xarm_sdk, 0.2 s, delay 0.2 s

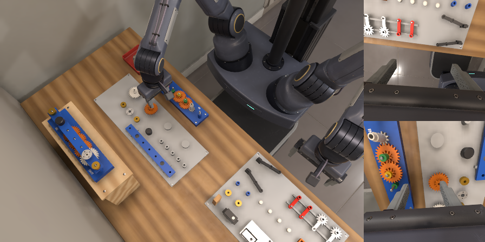R 460 -163 68, 0 0 -100, 100 -5 0, 61. L 342 355 170, 0 0 -100, 0 -100 0, 110. Base. Camera 723 279 990, -26 -32 -91, -71 70 -4
right.set_servo_cartesian([460.1, -163.2, 68.5, -179.8, 0.1, 87.3])
right.set_gripper_position(472)
left.set_servo_cartesian([342.4, 354.6, 169.6, 179.9, 0.1, 0.0])
left.set_gripper_position(850)
base.move(0.0, 0.0, 0.0)

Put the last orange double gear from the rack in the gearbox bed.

right.set_servo_cartesian([493.1, -177.3, 38.6, -180.0, 0.2, 87.3])
left.set_servo_cartesian([342.2, 354.6, 169.6, 179.9, 0.1, 0.0])
